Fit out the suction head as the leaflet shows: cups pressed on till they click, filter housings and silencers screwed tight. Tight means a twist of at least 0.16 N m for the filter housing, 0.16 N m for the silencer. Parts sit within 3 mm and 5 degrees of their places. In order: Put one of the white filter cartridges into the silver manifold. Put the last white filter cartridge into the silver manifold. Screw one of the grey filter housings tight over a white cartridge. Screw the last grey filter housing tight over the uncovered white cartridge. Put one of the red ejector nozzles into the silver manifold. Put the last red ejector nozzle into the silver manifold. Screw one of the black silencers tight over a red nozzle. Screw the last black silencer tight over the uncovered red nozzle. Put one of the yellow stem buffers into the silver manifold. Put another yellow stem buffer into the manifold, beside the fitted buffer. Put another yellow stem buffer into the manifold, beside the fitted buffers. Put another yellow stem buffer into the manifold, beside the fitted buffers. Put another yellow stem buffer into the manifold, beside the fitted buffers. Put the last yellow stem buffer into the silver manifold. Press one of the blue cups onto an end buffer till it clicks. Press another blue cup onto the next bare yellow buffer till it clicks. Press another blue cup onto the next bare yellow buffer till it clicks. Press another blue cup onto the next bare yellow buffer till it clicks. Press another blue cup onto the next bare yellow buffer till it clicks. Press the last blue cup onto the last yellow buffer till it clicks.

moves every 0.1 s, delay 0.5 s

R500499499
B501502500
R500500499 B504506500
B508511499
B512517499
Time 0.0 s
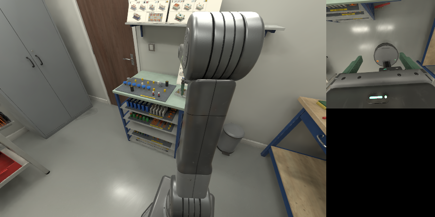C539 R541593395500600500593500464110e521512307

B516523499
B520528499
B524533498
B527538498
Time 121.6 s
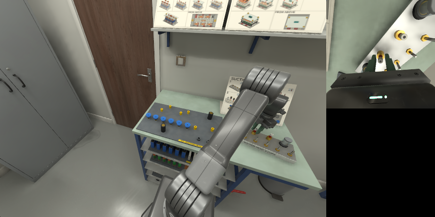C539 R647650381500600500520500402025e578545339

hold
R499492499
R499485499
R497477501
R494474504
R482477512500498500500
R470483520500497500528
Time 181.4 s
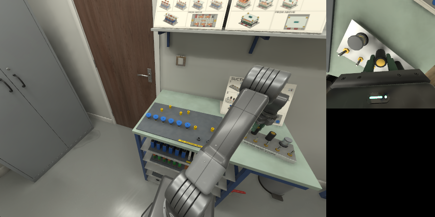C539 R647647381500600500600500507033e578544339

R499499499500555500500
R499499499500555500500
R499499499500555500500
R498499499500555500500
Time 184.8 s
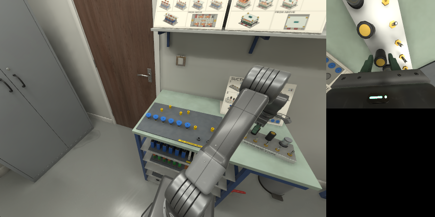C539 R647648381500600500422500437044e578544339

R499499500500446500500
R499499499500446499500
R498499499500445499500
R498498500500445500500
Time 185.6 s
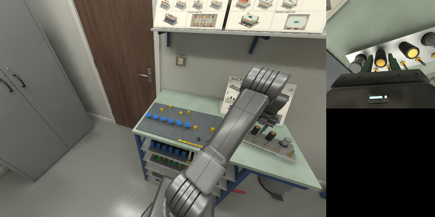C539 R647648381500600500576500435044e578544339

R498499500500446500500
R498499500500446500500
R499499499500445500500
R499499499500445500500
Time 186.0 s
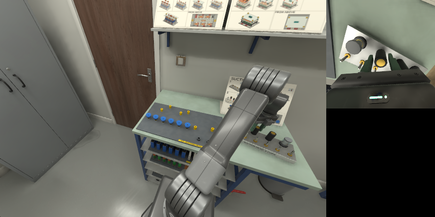C539 R647648381500600500599500512044e578544339

R499499499501446500500
R499499499501448500500
R499498499500458499500
R499499499500470499500
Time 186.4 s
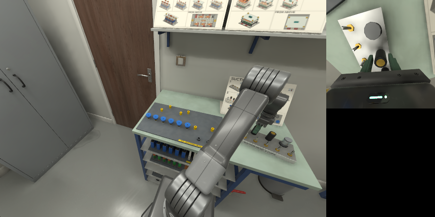C539 R647648381500600500558500581044e578544339

R498499500500484500500
hold
hold
R499499499500500500479
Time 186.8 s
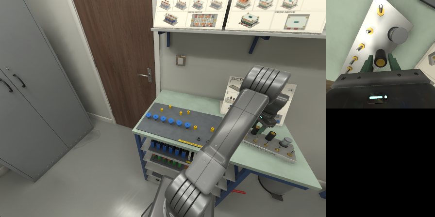C539 R647648381499600500481500598044e578544339

hold
hold
hold
hold
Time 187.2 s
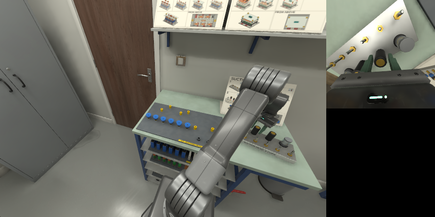C539 R647648381500600500454500589044e578544339

hold
hold
hold
R499499500500511500500
R499499500500524500500
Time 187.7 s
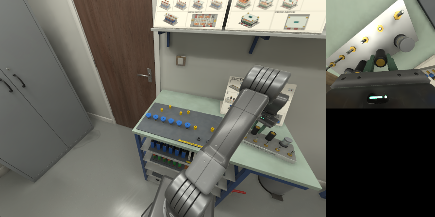C539 R647648381500600500454500589033e578544339

R499499500500538500500
R499499500500549500500
R499499500500553500500
R499499500500554500500
R499499500500555499500
R499499500500555500500
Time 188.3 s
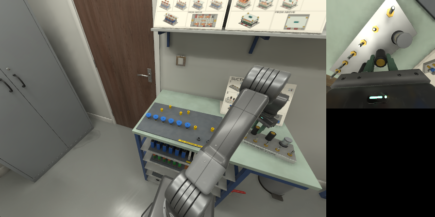C539 R647648381500600500477500597033e578544339

R499499500500554500500
R499499499500554500500
R499499499500555500500
R499499499500555500500
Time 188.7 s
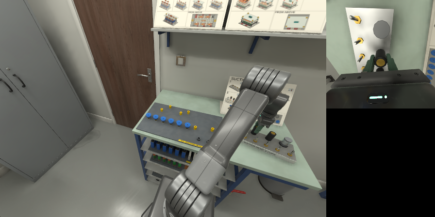C539 R647648381500600500554500584033e578544339

R499499499500555500500
R499499499500555500500
R499499499500555500500
R499499499500554500500
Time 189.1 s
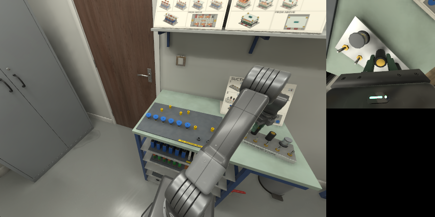C539 R647648381500600500599500517033e578544339

R499499499500554500500
R499499499500555500500
R498499499500555500500
R498499499500555500500
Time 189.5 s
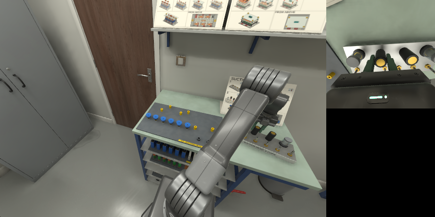C539 R647648381500600500585500447033e578544339

R498499499500555500500
R498499499500555500500
R498499499500554500500
R498499499500554500500
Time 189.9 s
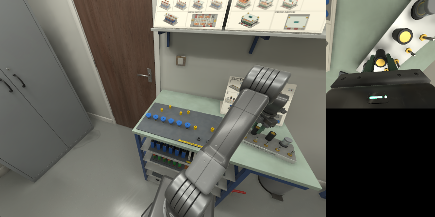C539 R648648381500600500508500400033e578544338

R498499499500555500500
R498499499500555500500
R498499500500555500500
R498499500500553500500
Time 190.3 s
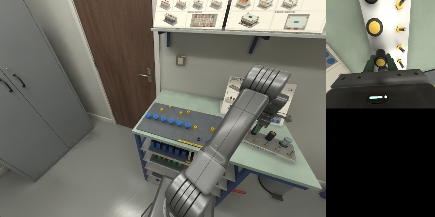C539 R647648381500600500432500427033e578544338

R498499500500542500500
R499499500500529500514
R499499500500516500511
hold
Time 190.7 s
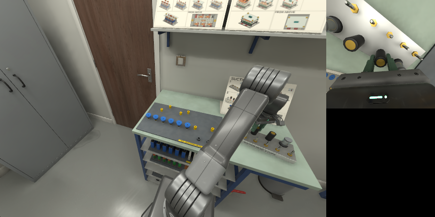C539 R647648381500600500400500500033e578544339

hold
hold
hold
hold
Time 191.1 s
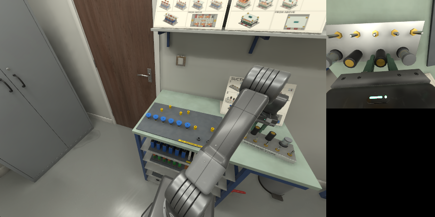C539 R647648381500600500415500553033e578544339

hold
R499499499501482500500
R499499499501463500500
R499498499500453500500
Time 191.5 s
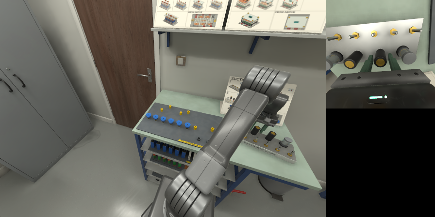C539 R647648381500600500416500555044e578544339

R498499499500448500500
R499499500500445500500
R499499500500445500500
R499499499500445500500
R499499499500445500500
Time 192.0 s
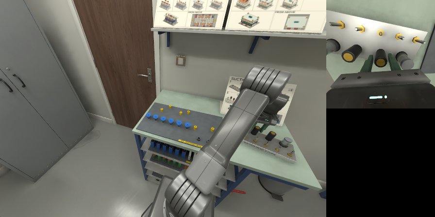C539 R647648381500600500405500530044e578544339

R499499500500445500500
R499499500500445500500
R499499500501445500500
R499499499501445500500
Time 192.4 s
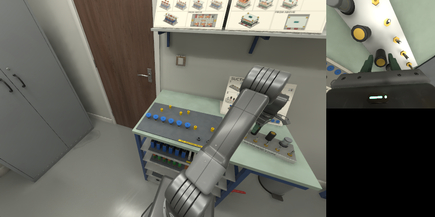C539 R647648381500600500418500443044e578544339

R499499499500445500500
R498499500500445499500
R498499500500445500500
R498498499500445500500
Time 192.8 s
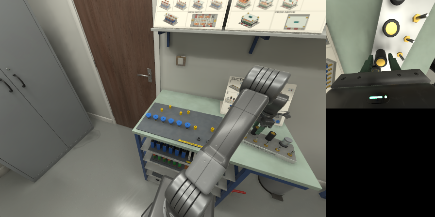C539 R647648381500600500487500401044e578544339

R499499499500445500500
R499499500500445499500
R499499500500445499500
R498499499500445500500
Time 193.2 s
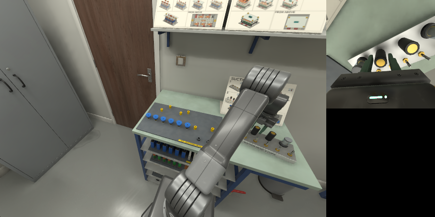C539 R647648381500600500565500424044e578544339

R498499499500445500500
R499499499500445500500
R499499500500445500500
R499499499500446500500
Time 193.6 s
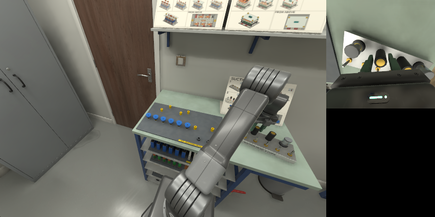C539 R647648381500600500600500497044e578544339

R498499499500450500500
R498499499500458500500
R499499500500475499500
R499499500501491499500
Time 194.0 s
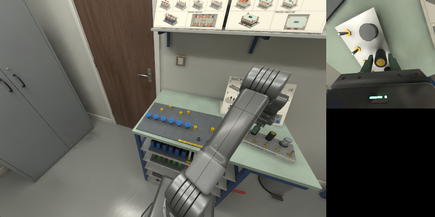C539 R647648381500600500570500572044e578544339

hold
R499499499500501500479
hold
R499499499500500500500
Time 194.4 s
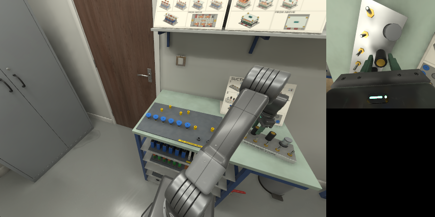C539 R647648381500600500509500600044e578544339

hold
hold
hold
hold
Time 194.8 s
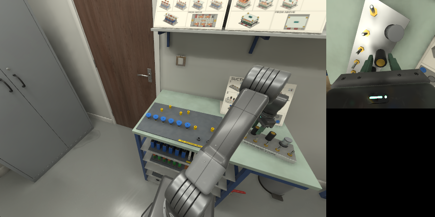C539 R647648381500600500506500600044e578544339

hold
R499498500500514500500
R499499500500530500500
R499499500500542500500
R499499500500550500500
R499499500500554500500
R499499500500555500500
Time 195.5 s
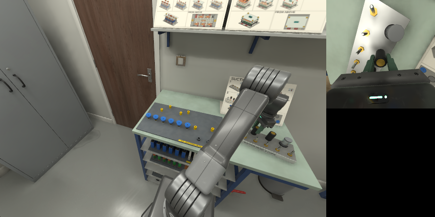C539 R647648381500600500506500600033e578544338

R499499499500555500500
R499499499500555500500
R499498499500556500500
R499498499500556500500
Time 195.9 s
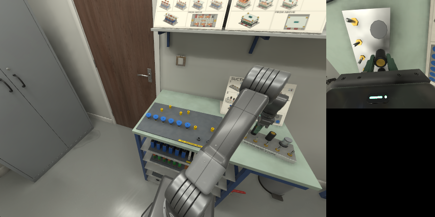C539 R647648381500600500560500580033e578544339

R499498499500555500500
R499498499500555500500
R499498499500555500500
R499498499500555500500
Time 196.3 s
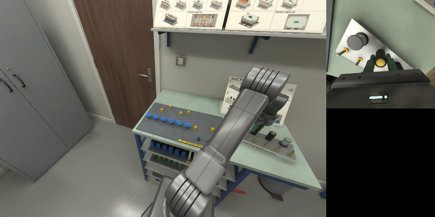C539 R647648381500600500600500509033e578544339

R499498499500555500500
R499498499500555500500
R498498499500555500500
R498498499500554500500
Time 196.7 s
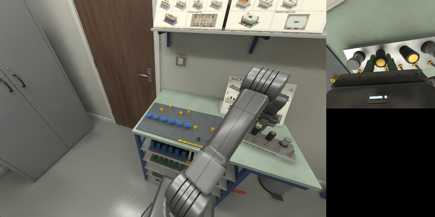C539 R647648381500600500580500440033e578544339

R498498499500546500500
R498498499500537500500
R499498499500531500500
R499498499500527500500
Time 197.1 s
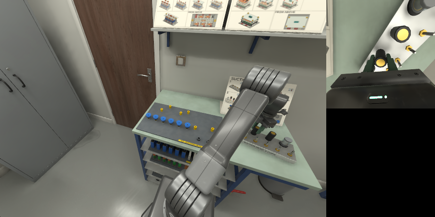C539 R647648381500600500499500400033e578544339

R499498499500523500500
R498498500500518500500
R498498500500511500500
hold
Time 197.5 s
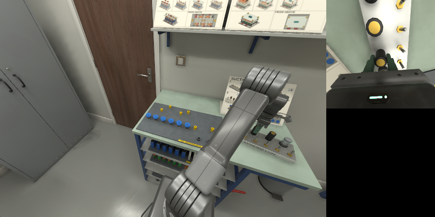C539 R647648381500600500435500424033e578544339

hold
R498499500500501500514
R498499500500501500513
hold
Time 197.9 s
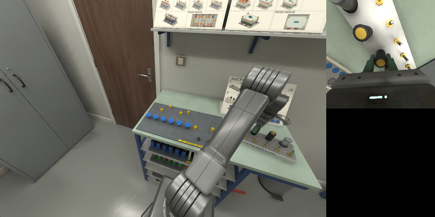C539 R647648380500600500414500449033e578544339

hold
hold
hold
hold
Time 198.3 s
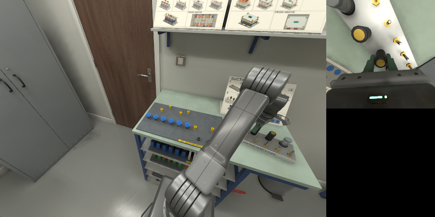C539 R647648381500600500413500451035e578544339

hold
R499492500
R499484500
R498475500
R494471500500498500500
R481474502500495500500
R467481505500491500494
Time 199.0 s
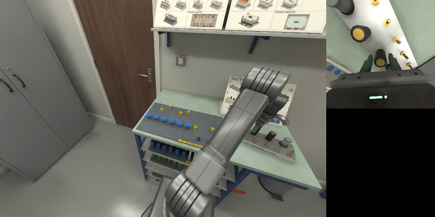C539 R647648381500600500412500452046e578544339

R455488508500488500500
R449493508500487500500
R447496508500486500504
R447497508500486500500
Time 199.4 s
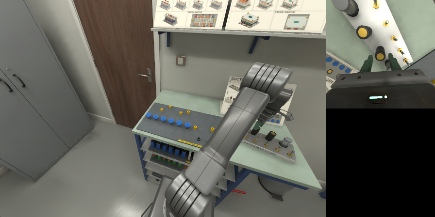C539 R647641381500600500412500452046e575541336

R447500509500486500500
R447503509500486500500
R448507508500486501500
R450513508500487501500
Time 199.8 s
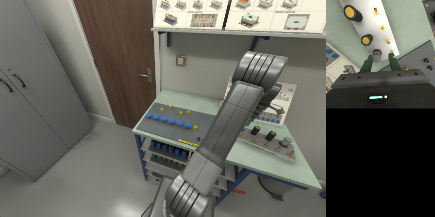C539 R629634384500600500422500437041e563532334

R457522507500487500500
R465528505500488500500
R478529503500490501500
R489525501500493501500
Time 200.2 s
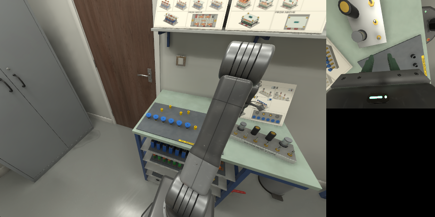C539 R606634388501600500437501422040e551526332

R496518499501496500500
R499510499
R499504499
hold
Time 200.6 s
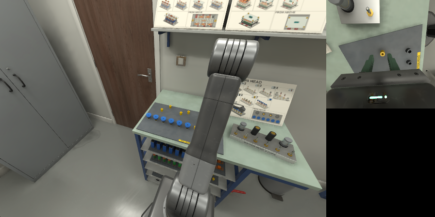C539 R588643391501600500454500411040e544525335

hold
hold
hold
hold
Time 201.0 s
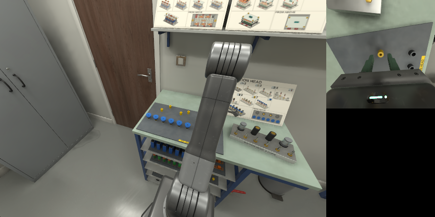C539 R585652392500600500460500408040e544528339

R501500499
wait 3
R500502499
R500506499
R499512499
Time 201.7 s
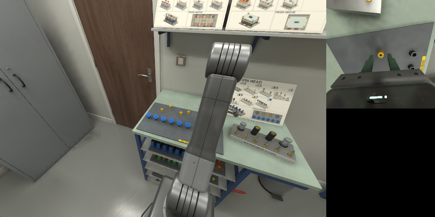C539 R585652392500600500460500408040e544528340

R499514500
R499512499
R500508499
R500503499
hold
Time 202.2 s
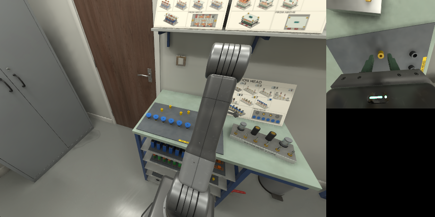C539 R585654392500600500460500408040e545528341

R499499499500500500470
hold
R499500499
hold
